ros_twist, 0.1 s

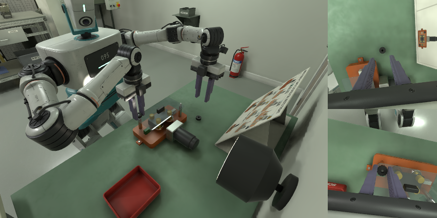R 359 -90 114, 0 2 -100, 24 97 1, 26. L 570 114 142, 0 0 -100, 95 -32 0, 40. Base. Camera 692 -508 575, -35 69 -64, 89 45 -1

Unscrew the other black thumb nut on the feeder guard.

right_twist: {linear: {x: -0.001, y: 0.000, z: 0.000}, angular: {x: 0.04, y: -0.08, z: 2.06}}
right_gripper: {position: 0.023}
left_twist: {linear: {x: 0.000, y: 0.000, z: 0.000}, angular: {x: 0.00, y: 0.00, z: 0.00}}
left_gripper: {position: 0.040}
cmd_vel: {linear: {x: 0.000, y: 0.000}, angular: {z: 0.00}}
